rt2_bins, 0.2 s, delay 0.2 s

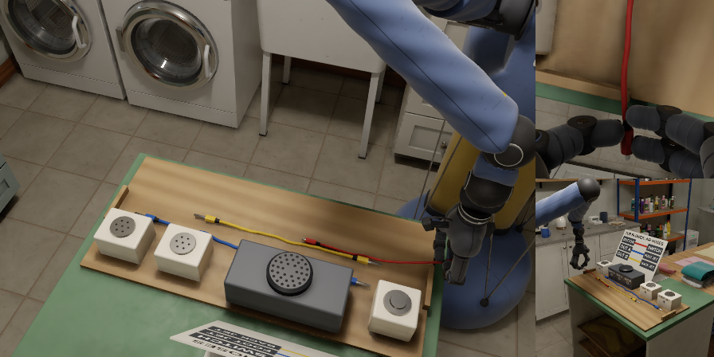R 607 -154 899, 0 0 -100, -97 -24 0, 3, tips 0 -12 157, 15 10 161, -15 17 160. Base. Camera 1268 -309 1858, -60 -23 -77, -36 93 1

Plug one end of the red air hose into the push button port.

0 130 120 127 128 128 86 255 128 129 126 128 127 127 128 127 127 128 128 128
